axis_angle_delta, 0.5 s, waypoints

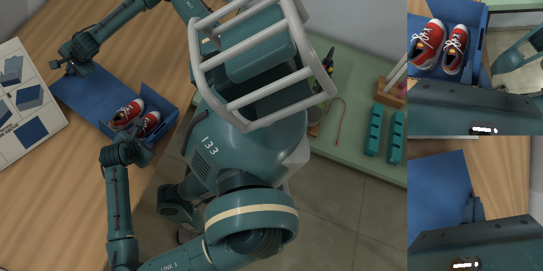R 485 -442 859, 37 -33 -87, 65 -57 50, 2. L 241 -153 855, -39 -60 -70, -74 65 -14, 13. Base. Camera 263 450 1838, -17 -53 -83, -99 10 13

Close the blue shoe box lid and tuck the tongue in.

right position: -0.7 0.6 -0.7; rotation: -0.66 -0.75 0.00 20.0; gripper: 0.0
left position: 0.2 -0.2 0.0; rotation: -0.59 -0.80 0.07 1.4; gripper: 0.0
base: 0.0 0.0 0.0
